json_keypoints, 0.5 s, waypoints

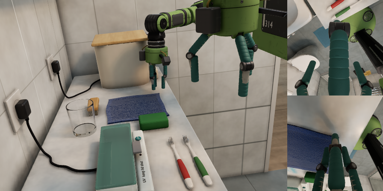R 401 -307 880, 6 6 -100, -71 -70 -9, 32. L 340 211 1063, 0 0 -100, 0 -100 0, 102. Camera 515 627 1233, -6 -92 -38, -99 10 -9
{"right": {"points": [393.4, -313.9, 999.6, 418.9, -288.5, 882.2, 382.1, -324.7, 877.8]}, "left": {"points": [339.9, 211.0, 1182.6, 339.9, 149.9, 1062.6, 339.8, 271.9, 1062.6]}}

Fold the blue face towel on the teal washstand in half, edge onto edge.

{"right": {"points": [393.3, -314.0, 977.8, 418.9, -288.6, 860.4, 382.0, -324.8, 856.0]}, "left": {"points": [339.8, 210.9, 1182.7, 339.8, 149.9, 1062.7, 339.7, 271.9, 1062.7]}}
